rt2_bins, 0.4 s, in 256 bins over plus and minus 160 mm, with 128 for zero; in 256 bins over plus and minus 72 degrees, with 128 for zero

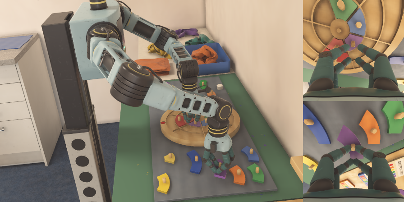R 405 -389 71, 0 0 -100, 86 -51 0, 7, tips 19 -12 130, 19 11 131, -19 6 128, -19 -6 128. L 362 -54 74, -1 0 -100, 25 -97 0, 17, tips 19 17 131, 19 -17 131, -19 -13 130, -19 13 130. Base. Camera 218 -1324 812, -1 89 -45, 99 -4 -10

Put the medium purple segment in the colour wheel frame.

0 128 128 128 128 128 128 255 128 126 129 128 130 130 128 131 129 128 125 130 128 128 130 128 128 128 213 128 128 128 128 128 128 128 125 129 128 129 128 128 128 128
